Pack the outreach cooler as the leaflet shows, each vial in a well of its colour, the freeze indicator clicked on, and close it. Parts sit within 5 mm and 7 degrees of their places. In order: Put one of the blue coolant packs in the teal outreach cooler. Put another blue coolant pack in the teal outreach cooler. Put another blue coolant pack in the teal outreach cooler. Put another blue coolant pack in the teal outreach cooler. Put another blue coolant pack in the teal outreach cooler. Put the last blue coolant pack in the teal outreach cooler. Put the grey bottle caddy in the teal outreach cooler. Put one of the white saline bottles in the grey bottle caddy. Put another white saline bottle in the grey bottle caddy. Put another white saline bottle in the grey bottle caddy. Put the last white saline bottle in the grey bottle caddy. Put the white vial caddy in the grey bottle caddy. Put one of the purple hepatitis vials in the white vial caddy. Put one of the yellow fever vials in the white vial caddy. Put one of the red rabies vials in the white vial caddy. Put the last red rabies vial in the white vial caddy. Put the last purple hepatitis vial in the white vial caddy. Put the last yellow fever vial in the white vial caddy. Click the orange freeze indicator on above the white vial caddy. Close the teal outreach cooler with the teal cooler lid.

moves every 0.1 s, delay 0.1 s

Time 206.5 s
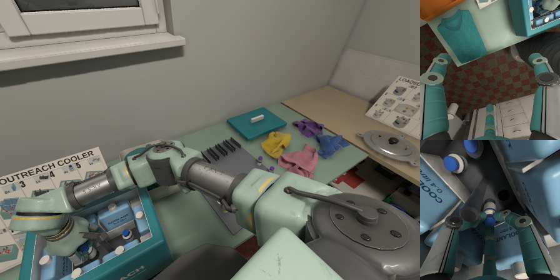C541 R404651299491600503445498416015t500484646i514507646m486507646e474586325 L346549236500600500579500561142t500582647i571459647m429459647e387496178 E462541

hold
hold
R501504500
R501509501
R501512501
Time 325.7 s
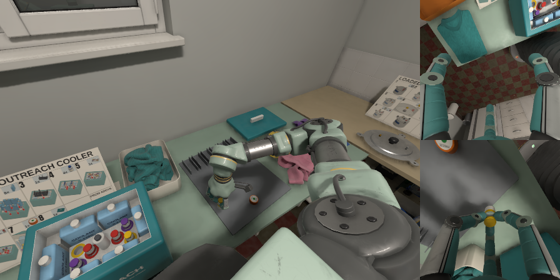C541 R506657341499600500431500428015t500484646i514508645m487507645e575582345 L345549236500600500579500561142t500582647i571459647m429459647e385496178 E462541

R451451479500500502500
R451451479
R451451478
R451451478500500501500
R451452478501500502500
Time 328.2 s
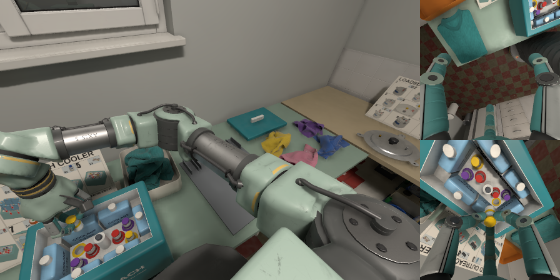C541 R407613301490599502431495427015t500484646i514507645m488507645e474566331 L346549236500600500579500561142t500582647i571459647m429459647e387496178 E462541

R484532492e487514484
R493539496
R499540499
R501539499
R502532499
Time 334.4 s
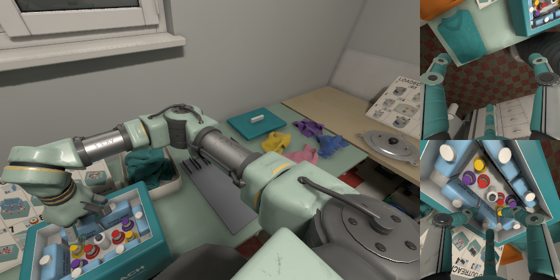C541 R418622305487599503434494425050t500467646i528516646m471516646e483568339 L346549236500600500579500561142t500582647i571459647m429459647e387496178 E462541

R567507525500497498500
R567505525500497497500
R565503524500497497500
R560500522500497498500
R552498519500497498500
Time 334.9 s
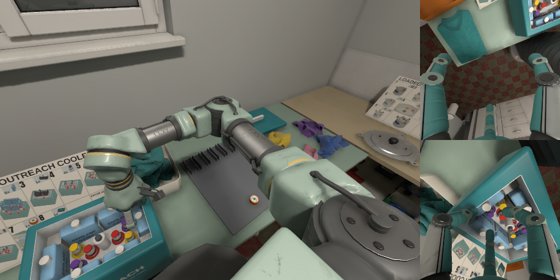C541 R444625316490599502437496422051t500467646i529517646m471517646e507570351 L346549236500600500579500561142t500582647i571459647m429459647e386496177 E462541

R542497516
R533497512500498499500
R527498510
R527499510500498499500
R535504513
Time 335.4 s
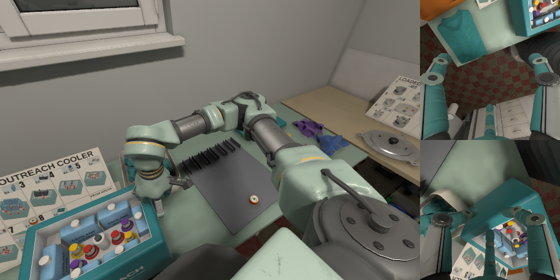C541 R460625321491600502440496420051t500467646i529517646m471517646e524569356 L345549236500600500579500561142t500582647i571459647m429459647e386496177 E462541

R545509517500498498500
R554517520499498498500
R559522523499497498500
R562526523500497498500
R562527524500497498500
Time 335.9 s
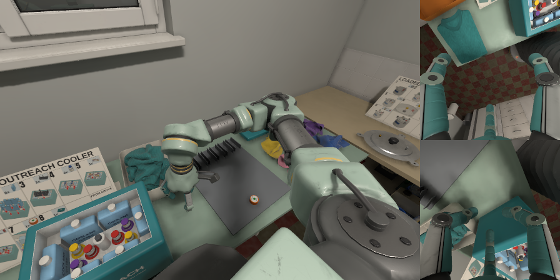C541 R479630329494600501442497418051t500467646i529517646m471517646e545570356 L345549236500600500579500561142t500582647i571459647m429459647e386496177 E462541

R562528523500497498500
R562528523500497498500
R562528523500497498500
R562527524500497498500
R562527524500497498500
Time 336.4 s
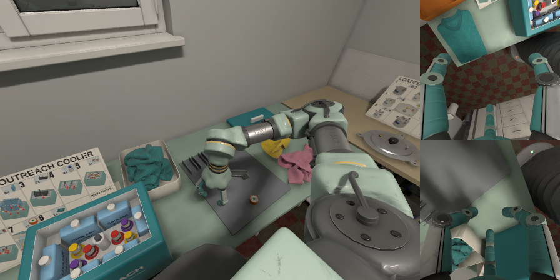C541 R504642339496600500446498416051t500467646i529517646m471517646e573571349 L345549236500600500579500561142t500582647i571459647m429459647e386496178 E462541

R562528523500497498500
R561528523500497499500
R561527523500497499500
R559526523500497499500
R556526521500497498500
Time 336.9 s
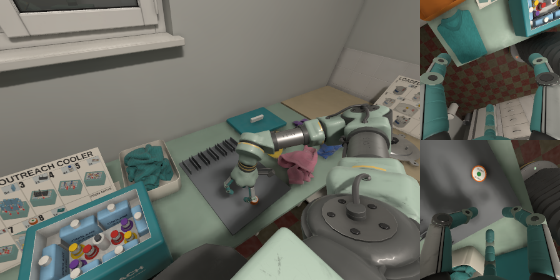C541 R532655349498600499450499413051t500467646i529517646m471517646e596567335 L345549236500600500579500561142t500582647i571459647m429459647e385496178 E462541

R547527517
R535527512
R521524507501499499500
R511520503
R504513500
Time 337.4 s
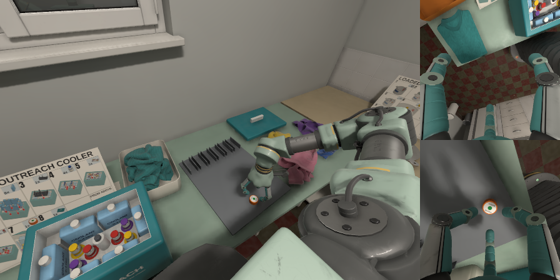C541 R545666355500600500452499412051t500467646i529517646m471517646e599566332 L345549236500600500579500561142t500582647i571459647m429459647e385496178 E462541

R501508499
R500503499500500500500
R500502499
hold
hold
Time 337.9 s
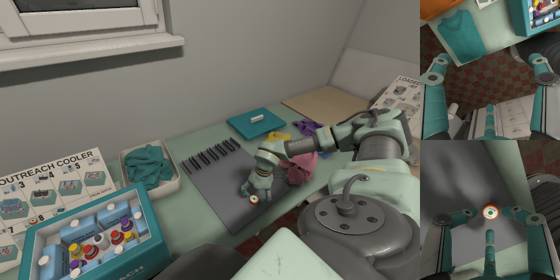C541 R546669355500600500452500412051t500467646i529517646m471517646e598568333 L345549236500600500579500561142t500582647i571459647m429459647e385496178 E462541

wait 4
R499499499
hold
R499499499
hold
hold
R499506498m501500500
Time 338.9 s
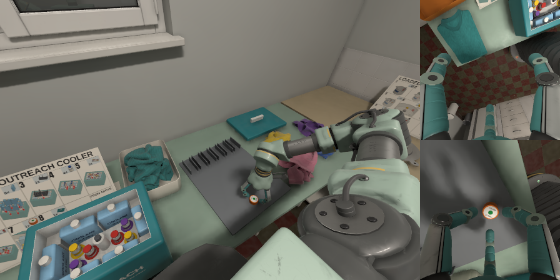C541 R546669355500600500452500412051t500467646i529517646m471517646e598568333 L345549236500600500579500561142t500582647i571459647m429459647e385496178 E462541

R499513497e492506506
R498520497e489509508
R498521498m499500500
R499518499t500506498i493495498m507495498
R500514498501500500500t500501500i499499500m501499500
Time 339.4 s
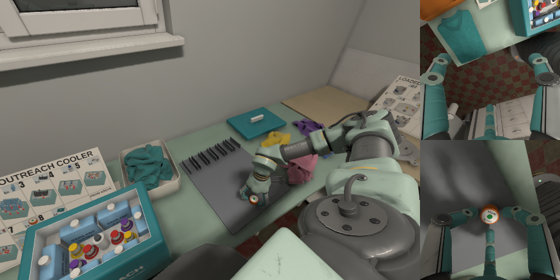C541 R545675354500600500452500412050t500467646i528517646m471517646e596570335 L345549236500600500579500561142t500582647i571459647m429459647e385496178 E462541

R500508499t500508498i490494497m510494497
Rt500498501i502502501m498502501
hold
Rt500497501i504502502m500500502
R501499499m509495501
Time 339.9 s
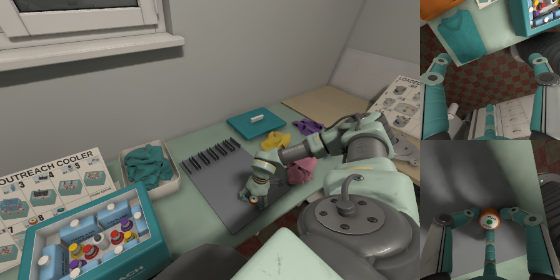C541 R545679354500600500452500412044t500469646i526515646m474515646e594572336 L345549236500600500579500561142t500582647i571459647m429459647e385496178 E462541

Rt500499500
Rm511494500
Rt500508498i490494497m508495496
Rt500523491i472484486m523487484
Rt500535482i460477471m533481469
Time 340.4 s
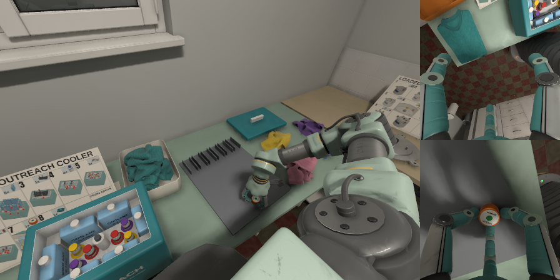C541 R545679354500600500452500412032t500471646i523514646m487508645e594572336 L345549236500600500579500561142t500582647i571459647m429459647e385496178 E462541

R500499499t500535480i459476467m534480467
R500497499t500533482i465475472m528483475
R499489499t500516492i483485486m507496499
R496478497t500514493i486485487m498502512
R491473496t500488511i519503515m470519530
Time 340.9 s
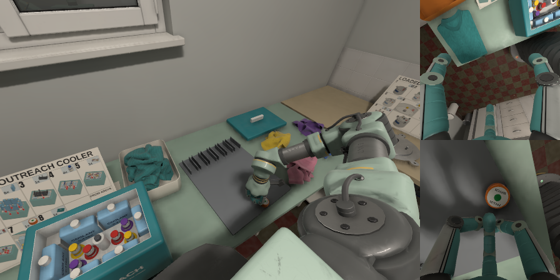C541 R545677354500600500452500412007t500496637i492504632m518488619e594572335 L345549236500600500579500561142t500582647i571459647m429459647e385496178 E462541

R491480496t500489509i520505515m472518524
Rt500492507i519504512m472519521
Rt500499501i507501503
R500498499i503497500
Ri502498500
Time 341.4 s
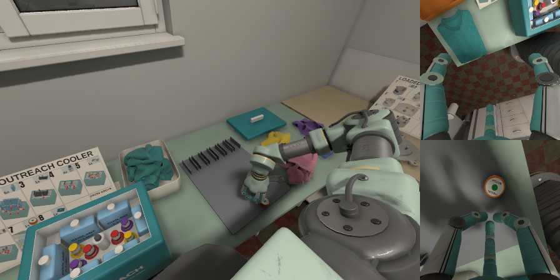C541 R542671353500600500452500412010t500487646i511509647m490506646e596570335 L345549236500600500579500561142t500582647i571459647m429459647e385496178 E462541

Rt500499500
R500496499t500495500i504502500m496502500
R500488499t500486500i511507500m488506500
R502479499t500481500i516509500m484509500
R508472498
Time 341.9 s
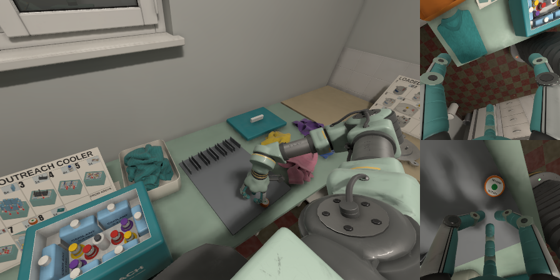C541 R542670353500600500452500412027t500478646i518511646m482510646e596569335 L345549236500600500579500561142t500582647i571459647m429459647e385496178 E462541

R514472497m492505500
R519478497
R521486497
R522494496
R522501496
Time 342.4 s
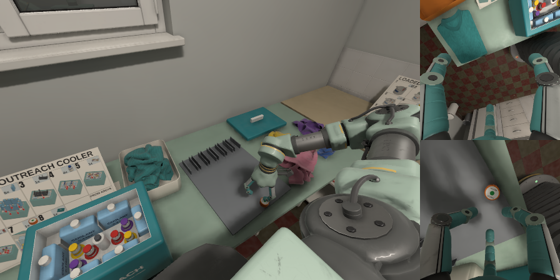C541 R549661352500600501452500412050t500466646i529516647m471517647e603563329 L345549236500600500579500561142t500582647i571459647m429459647e385496178 E462541

R522510496
R519516497
R513518498
R507516498
R502511499
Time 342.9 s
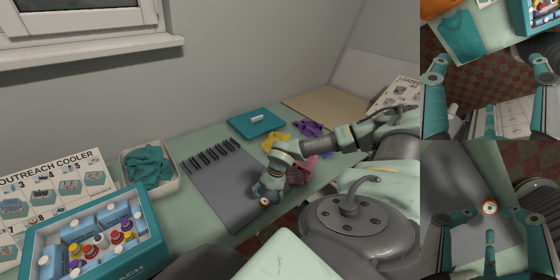C541 R556667351500600500452500412050t500466646i529516647m471517647e605562327 L345549236500600500579500561142t500582647i571459647m429459647e385496178 E462541

R501507499
hold
R500501499
hold
hold
hold
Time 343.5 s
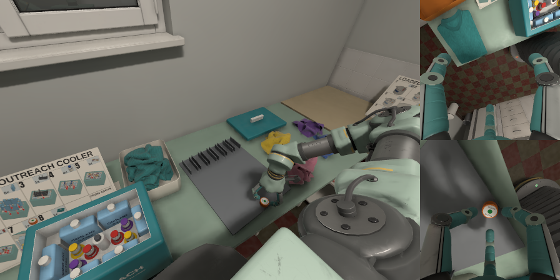C541 R556669351500600500452500412050t500466646i529516647m471517647e604563328 L345549236500600500579500561142t500582647i571459647m429459647e385496178 E462541

R500507499i498499499m502499499
R500514499t500505499i493496498m507496498
R501521499t500502500i497498499m503498499
R501521499499501500500t500507499i491495498m509495498
R501519499t500499501i503502501m497502501
R500514499
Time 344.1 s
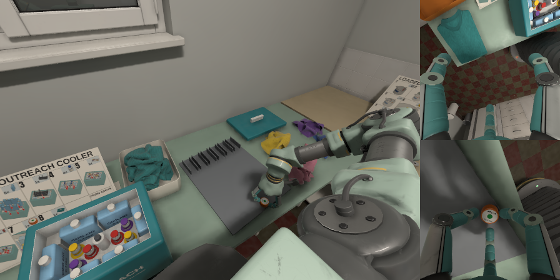C541 R556675351500600500452500412040t500470646i523513645m476514645e602566330 L345549236500600500579500561142t500582647i571459647m429459647e385496178 E462541

R500509498
hold
hold
Rt500504500i497498500m503498500
Rt500512500i491495500m509495500
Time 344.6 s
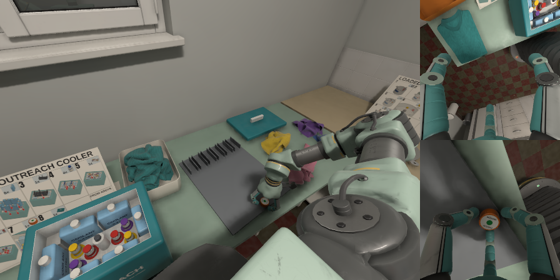C541 R556679351500600499452499413047t500469647i527516646m473516646e600569331 L345549236500600500579500561142t500582647i571459647m429459647e385496178 E462541

Rt500512500i491495500m510494500
Rt500513499i490494500m510494500
Rt500507497i492496497m507496497
Rt500521489i475486485m525486485
Rt500532479i462478468m538478469
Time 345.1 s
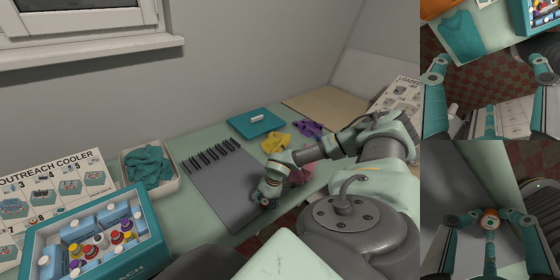C541 R556679351500600500452500413032t500477647i521512647m479513647e600569331 L345549236500600500579500561142t500582647i571459647m429459647e385496178 E462541

Rt500535476i459476463m541476464
R501498499
R501492499t500534478i460476465
R500487499
R500484500t500533479
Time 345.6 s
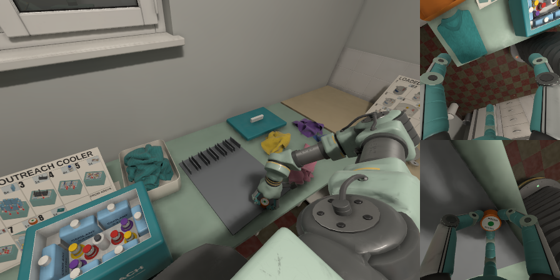C541 R556678351500600499452499412029t500479646i520512646m480513646e601568330 L345549236500600500579500561142t500582647i571459647m429459647e385496178 E462541

R500485500
hold
hold
hold
hold
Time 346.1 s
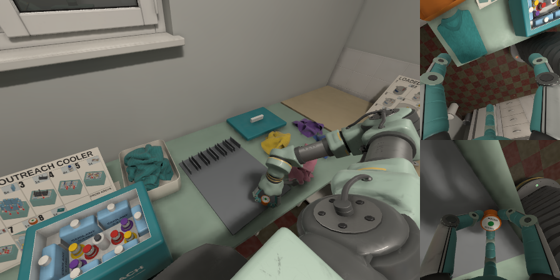C541 R556674351500600499452499412029t500479646i520512646m480513646e602566329 L345549236500600500579500561142t500582647i571459647m429459647e385496178 E462541

R497489498
R492479496
R479470491
R464468486
R451468481
R442468478
